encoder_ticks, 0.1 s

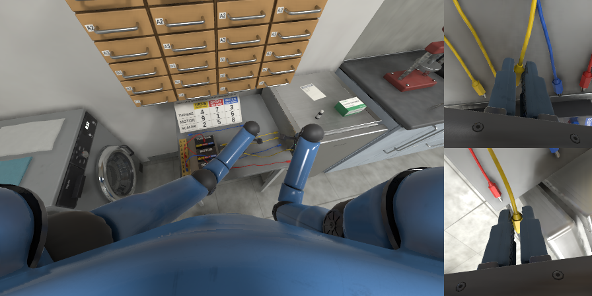R joints 23 6 117 -5 -108 75, 461 -401 120, 21 -19 -96, 96 -16 24, 12. L joints -41 35 59 -12 -101 117, 513 -102 43, 5 23 -97, -98 22 0, 12. Torso joints 624. Base. Camera 97 -4 794, 50 -2 -86, -4 -100 0
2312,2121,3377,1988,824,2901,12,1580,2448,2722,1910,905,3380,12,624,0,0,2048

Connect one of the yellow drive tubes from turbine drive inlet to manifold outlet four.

2294,2128,3365,2031,799,2963,0,1631,2401,2851,1974,861,3351,0,624,0,0,2048
